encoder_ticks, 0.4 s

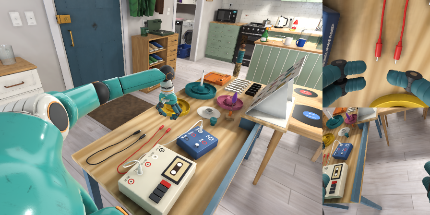R joints 69 76 -17 124 98 -70 124, 432 -138 433, 51 62 -59, 64 -74 -22, 126, tips 0 -75 146, 12 74 147, -12 74 147. L joints 25 71 -1 74 68 -93 -52, 427 606 91, 11 1 -99, -71 70 -8, 25, tips 0 22 129, 12 -20 131, -12 -20 130. Torso joints 482. Base. Camera 180 -108 607, 24 82 -52, 97 -25 4
2836,2917,1850,3464,3159,1254,3460,126,0,-75,146,12,74,147,-12,74,147,2333,2854,2039,2891,2827,992,1462,25,0,22,129,12,-20,131,-12,-20,130,482,0,0,2048

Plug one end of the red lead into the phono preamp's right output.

2836,2917,1850,3464,3159,1254,3460,126,0,-75,146,12,74,147,-12,74,147,2321,2849,2006,2923,2781,1020,1448,24,0,21,129,12,-20,131,-12,-20,130,482,0,0,2048
